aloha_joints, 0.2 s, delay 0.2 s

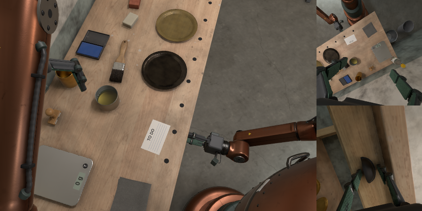R joints 27 24 -77 63 -120 -41 -106, 501 76 48, 71 70 0, 0 0 100, 56. L joints 98 78 -61 87 108 -115 36, 564 425 624, 0 0 -100, 0 100 0, 138. Torso joints 480. Camera 255 340 1113, 36 -21 -91, -48 -88 2
[1.707, 1.362, -1.073, 1.511, 1.891, -2.009, 0.626, 1.00, 0.471, 0.419, -1.351, 1.105, -2.098, -0.724, -1.850, 0.41, 0.480]

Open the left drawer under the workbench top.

[1.706, 1.361, -1.073, 1.508, 1.890, -2.009, 0.624, 1.00, 0.484, 0.398, -1.349, 1.079, -2.099, -0.718, -1.840, 0.40, 0.480]
